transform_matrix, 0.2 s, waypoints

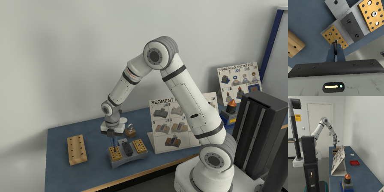R 318 -407 115, 1 0 -100, -78 62 -1, 5. Base. Camera 543 343 806, -41 -78 -47, -88 47 0
matrix: -0.623 -0.782 0.006 0.318 -0.782 0.623 -0.001 -0.407 -0.003 -0.005 -1.000 0.115; gripper: 0.005
base: 0.000 0.000 0.000

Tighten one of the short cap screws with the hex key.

matrix: -0.764 -0.645 0.002 0.316 -0.645 0.764 -0.011 -0.407 0.005 -0.010 -1.000 0.114; gripper: 0.000
